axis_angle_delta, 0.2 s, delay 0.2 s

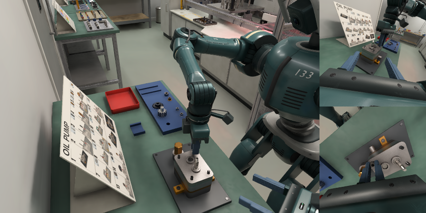R 439 15 109, 1 1 -100, 33 94 1, 12. L 395 219 138, 45 -88 -13, -89 -45 -1, 75. Base. Camera 725 447 631, -29 -76 -57, -93 37 -2

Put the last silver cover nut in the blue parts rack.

right position: 0.0 0.0 0.0; rotation: -0.01 -0.01 1.00 54.7; gripper: 0.6
left position: 0.0 0.0 0.0
base: 0.0 0.0 0.0
